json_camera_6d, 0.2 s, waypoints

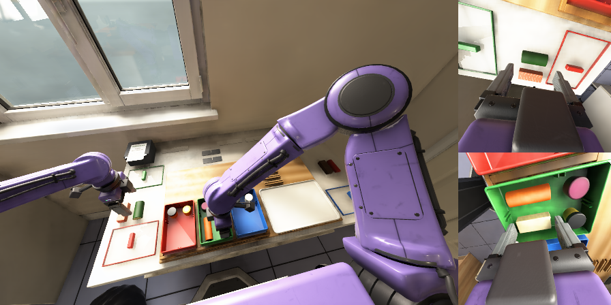R -25 252 551, 0 68 73, -20 -72 67, 80. L -376 183 574, 0 68 73, 24 71 -66, 83. Base. Camera 636, 0 -68 -73
{"right": {"position": [-0.025, 0.252, 0.551], "rotation": [-0.979, 0.149, -0.139, -0.204, -0.716, 0.668], "gripper": 0.080}, "left": {"position": [-0.376, 0.183, 0.574], "rotation": [0.971, -0.174, 0.161, 0.237, 0.711, -0.662], "gripper": 0.083}, "base": [0.000, 0.000, 0.000]}

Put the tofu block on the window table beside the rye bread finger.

{"right": {"position": [-0.025, 0.260, 0.558], "rotation": [-0.979, 0.152, -0.139, -0.206, -0.717, 0.666], "gripper": 0.080}, "left": {"position": [-0.377, 0.179, 0.570], "rotation": [0.972, -0.171, 0.163, 0.237, 0.711, -0.662], "gripper": 0.083}, "base": [0.000, 0.000, -0.001]}
